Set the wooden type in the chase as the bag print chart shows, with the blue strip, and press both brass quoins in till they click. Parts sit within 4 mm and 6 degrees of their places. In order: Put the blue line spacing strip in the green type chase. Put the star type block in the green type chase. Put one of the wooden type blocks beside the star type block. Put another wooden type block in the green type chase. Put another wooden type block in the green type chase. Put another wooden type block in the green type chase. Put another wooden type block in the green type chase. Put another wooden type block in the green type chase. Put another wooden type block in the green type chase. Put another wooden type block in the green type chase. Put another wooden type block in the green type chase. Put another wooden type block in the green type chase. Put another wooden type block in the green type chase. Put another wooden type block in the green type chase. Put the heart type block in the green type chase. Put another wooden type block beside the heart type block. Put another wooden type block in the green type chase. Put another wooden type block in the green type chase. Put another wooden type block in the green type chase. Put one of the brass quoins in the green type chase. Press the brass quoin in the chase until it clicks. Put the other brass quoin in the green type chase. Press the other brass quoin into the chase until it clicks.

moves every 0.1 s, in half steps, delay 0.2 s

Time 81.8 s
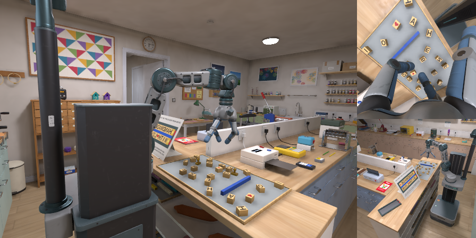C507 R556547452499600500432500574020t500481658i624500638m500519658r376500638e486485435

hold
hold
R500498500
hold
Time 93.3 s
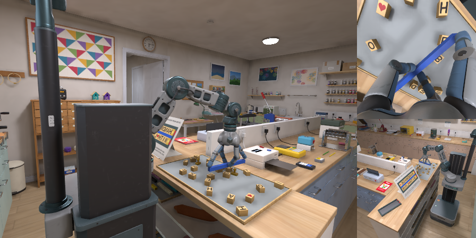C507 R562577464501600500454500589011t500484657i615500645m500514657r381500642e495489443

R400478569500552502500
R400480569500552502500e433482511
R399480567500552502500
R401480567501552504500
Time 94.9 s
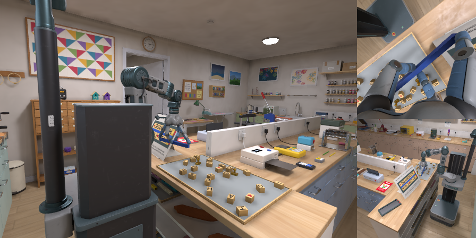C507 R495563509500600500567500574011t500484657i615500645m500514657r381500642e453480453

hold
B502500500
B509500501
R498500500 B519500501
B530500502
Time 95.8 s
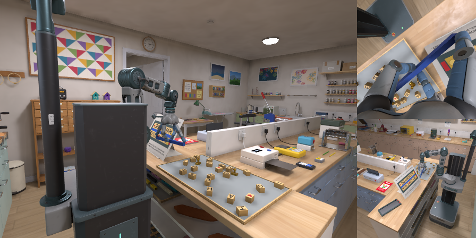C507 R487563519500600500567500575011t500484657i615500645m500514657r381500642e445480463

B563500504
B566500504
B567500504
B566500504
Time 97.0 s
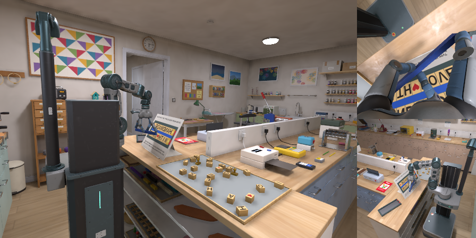C507 R439563582500600500564500576011t500484657i615500645m500514657r381500642e399480525

hold
hold
hold
hold
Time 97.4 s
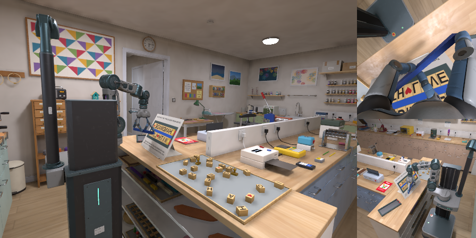C507 R435563587500600500564500577011t500484657i615500645m500514657r381500642e395480530

R494502511500504500500 B500500500
R487504525500508500500
R476508552500516500500
R465512572500522500500
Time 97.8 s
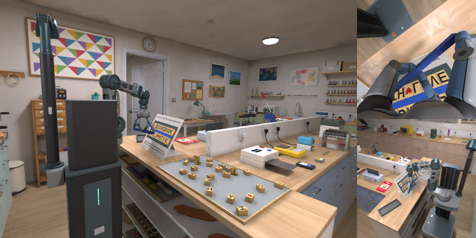C507 R435564588500600500565500576011t500484657i615500645m500514657r381500642e395480530

R455518593500528500500
R451520603500534500500
R454522609500538500500
R459524610502538500500
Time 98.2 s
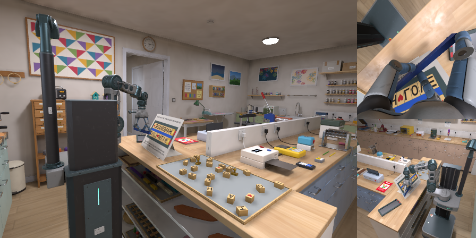C507 R428566602500600500576500565011t500484657i615500645m500514657r381500642e395480541

R465528613502540500500
R472532614502540500500
R478538615502536498500
R484540613502530498500
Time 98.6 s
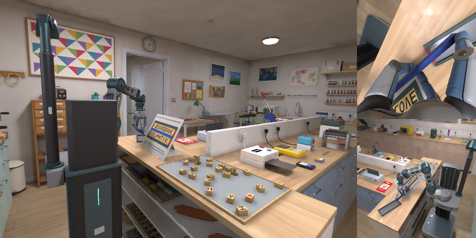C507 R420571625499600499591501541011t500484657i615500645m500514657r381500642e394483562

R491540610502518500500
R499540606
R504538591504496499500
R502532573504492499500
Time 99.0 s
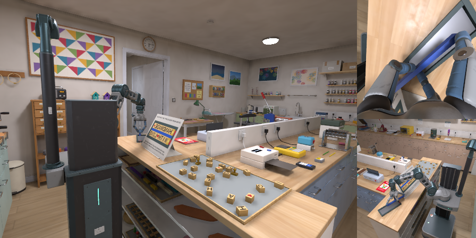C507 R416579649500600499598501520011t500484657i615500645m500514657r381500642e394493584

R503520548
R504512530502494500500
R503504514
hold
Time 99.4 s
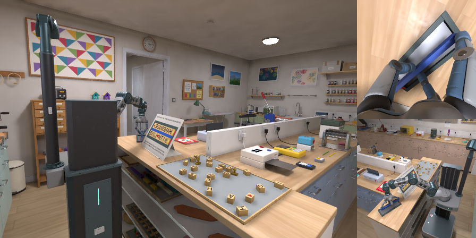C507 R416586665500600499597501523011t500484657i615500645m500514657r381500642e396506597

hold
hold
hold
Rm500498499
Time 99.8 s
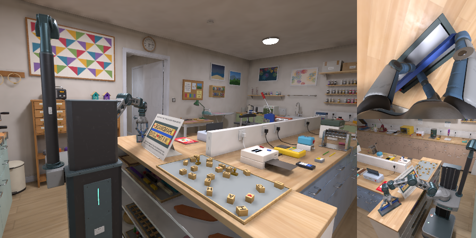C507 R416587666500600500597500525011t500484657i615500645m500514657r381500642e396508599

hold
hold
R503510504498502498500
R503522505493504497500
R499528506493502497500
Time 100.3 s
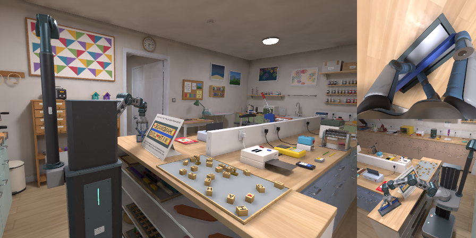C507 R417587666500600500597500525011t500484657i615500645m500515658r381500642e396508599

R499526504494500499500
R500518500
R500512500
R498506502
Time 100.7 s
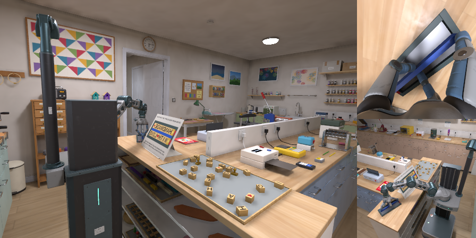C507 R417592667501600495597500523011t500484657i615500645m500515658r381500642e395513603

R497502505
R497500507
R499498506
R501502504502500500500
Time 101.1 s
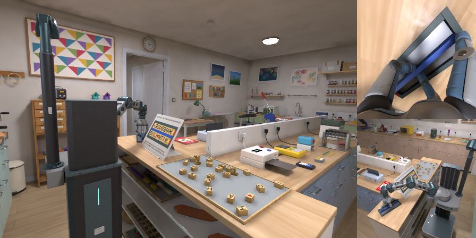C507 R417594668501600495597500523011t500484657i615500645m500515658r381500642e395515603

R500506500504500499500
R500506498506500501500
R499504496506500501500
R501506496504500501500
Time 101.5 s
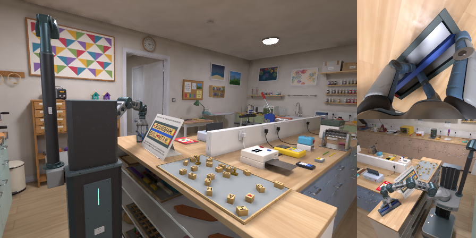C507 R417594669501600496597500523011t500484657i615500645m500515658r381500642e395514603

R500504498502500502500
R502504498502500502500
hold
hold
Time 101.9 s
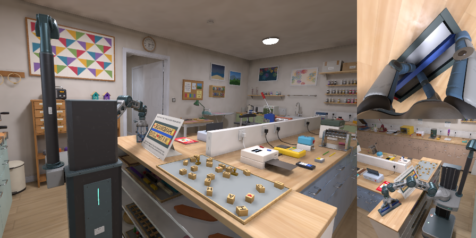C507 R417595668500600500597500524011t500484657i615500645m500515658r381500642e396512602

hold
hold
Rt500501499m500499499
Rt500501500m500499500
Rt500498500m500502500
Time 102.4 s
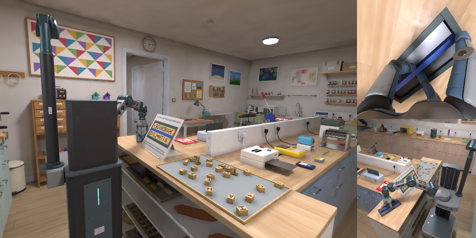C507 R417596668500600500597500524011t500484657i615500645m500515658r381500642e396511601

Rt500495500m500504500
Rt500495500m500505500
Rt500497500i502500499m500505500r499500499
Ri505500496r497500497
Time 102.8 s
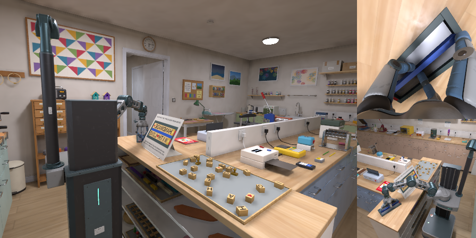C507 R417596668500600500597500524017t500481657i615500645m500517658r381500642e396511601

Ri506500495r496500497
Ri506500495
Rr498500498
Rr498500498
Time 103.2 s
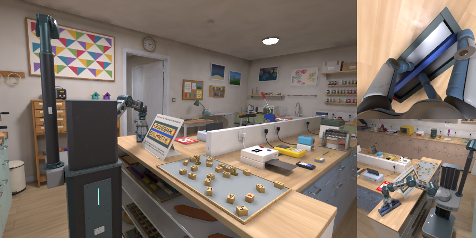C507 R417596668500600500597500524023t500480657i620500641m500521658r378500640e396511601

Ri502500498
hold
R500498500
R500484500i501500500
R500468500
R500450498500498500500e504488491
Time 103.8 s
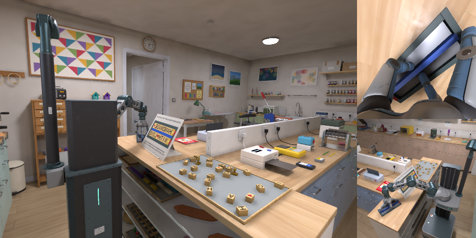C507 R417595668500600500597500524023t500480657i624500638m500521658r376500638e396511601

R498444498500492500500t500494501m500506500
R498458498500474500500t500486501m500513500
R494482499498456500500t500487500
R492500500498442500500
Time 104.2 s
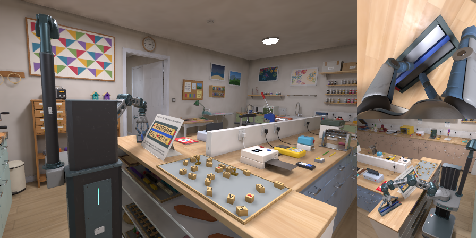C507 R417585668500600501596500528028t500477658i624500638m500524658r376500638e397509599

R491506498500434500500
R491508496500430500500
R489508498500428500500
R491508498500430500500
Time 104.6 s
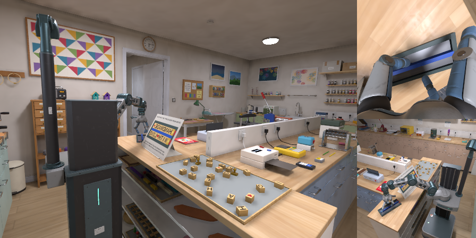C507 R415585667500600500575500566049t500466657i624500638m500534658r376500638e396508599

R489508498500430500500
R491506498500430500500
R491508496500430500500
R491508496500432500500e507502495
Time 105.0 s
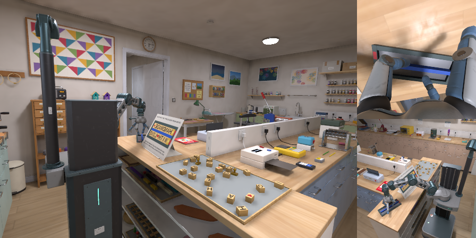C507 R413587667500600500532500595050t500466657i624500638m500534658r376500638e397508598

R491506498500438500500
R494504499500454500500
R494504499500472500500
R498502498500486500500
